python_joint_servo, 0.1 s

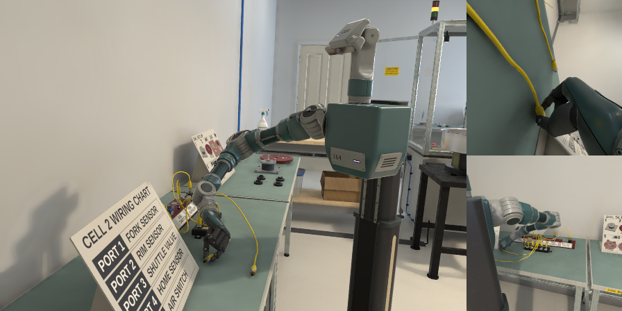R joints 44 63 -74 97 128 -38 -142, 491 -153 17, 61 35 -71, -50 87 0, 0, tips 15 36 124, 16 59 125, 6 44 63, -10 41 57, -22 41 51. Torso joints 738. Base. Camera 1014 788 535, -53 -83 -18, -85 53 3
arm.servo_j([0.760, 1.099, -1.284, 1.687, 2.241, -0.657, -2.475])
arm.gripper.move(0.000)
arm.move_thumb(0.015, 0.036, 0.124)
arm.move_index(0.016, 0.059, 0.125)
arm.move_middle(0.006, 0.044, 0.063)
arm.move_ring(-0.010, 0.041, 0.057)
arm.move_little(-0.022, 0.041, 0.051)
torso.move(0.738)
base.move(0.000, 0.000, 0.000)

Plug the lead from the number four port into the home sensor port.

arm.servo_j([0.772, 1.127, -1.278, 1.725, 2.232, -0.661, -2.444])
arm.move_thumb(0.020, 0.072, 0.105)
arm.move_index(0.023, 0.024, 0.105)
arm.move_middle(0.006, 0.045, 0.063)
arm.move_ring(-0.011, 0.042, 0.057)
arm.move_little(-0.021, 0.041, 0.051)
